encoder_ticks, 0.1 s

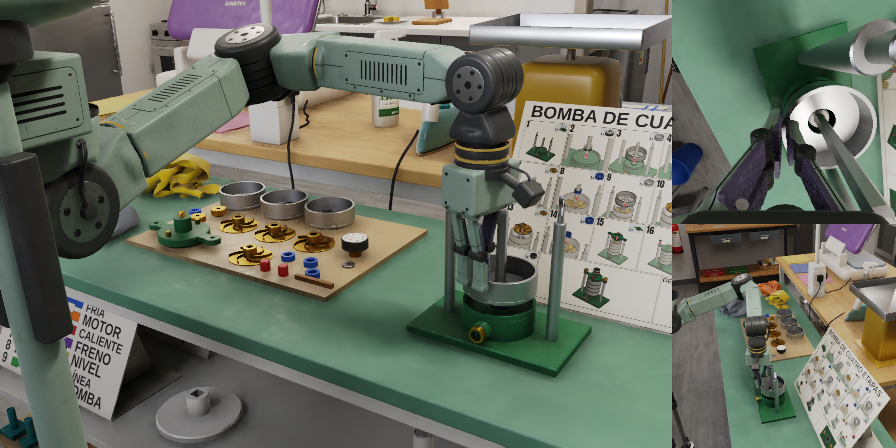R joints -4 108 88 100 72 89 10, 561 -374 103, 0 0 -100, 96 -28 0, 4. Torso joints 618. Base. Camera -210 -719 495, 75 55 -36, 58 -81 -4
2006,3274,3051,3191,2869,3058,2156,4,618,0,0,2048

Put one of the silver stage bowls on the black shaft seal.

2010,3266,3061,3192,2881,3048,2153,0,618,0,0,2048
